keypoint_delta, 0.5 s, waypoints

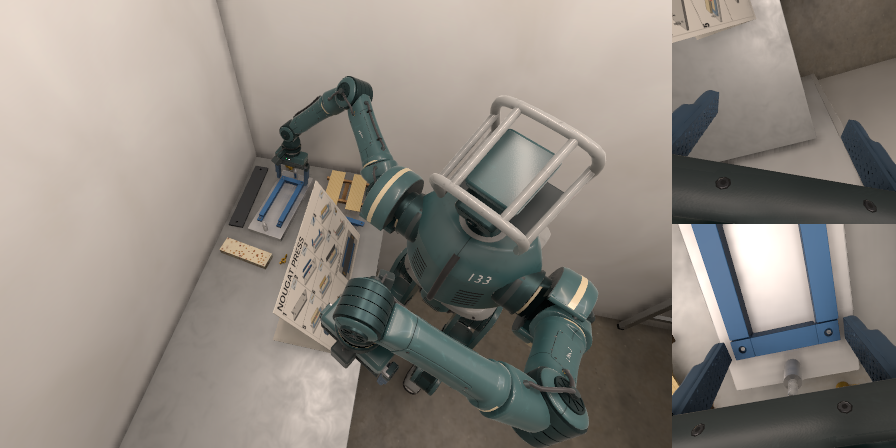R -163 1024 890, -6 98 -16, -94 0 34, 101. L 35 618 149, 0 100 0, 74 0 -67, 110. Base. Camera 1073, 0 83 55, 100 0 0

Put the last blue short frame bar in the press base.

R504420486516503522500503506 B500500500
